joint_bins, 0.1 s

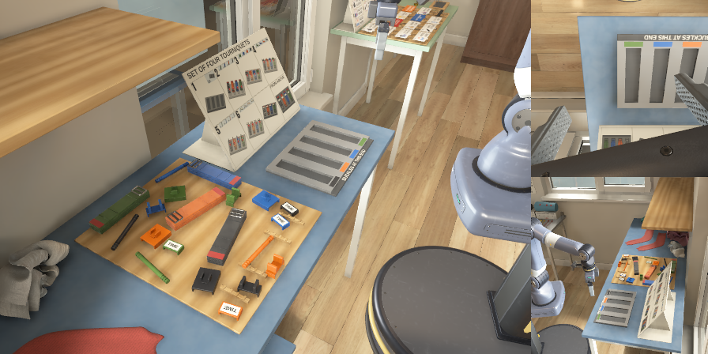R joints 28 17 82 0 81 -28, 418 -191 299, 0 0 -100, 0 100 0, 110. Torso joints 453. Base. Camera 479 916 698, 18 -76 -63, -97 -23 0

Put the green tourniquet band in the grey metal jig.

128 128 128 128 128 128 255 128 146 144 125
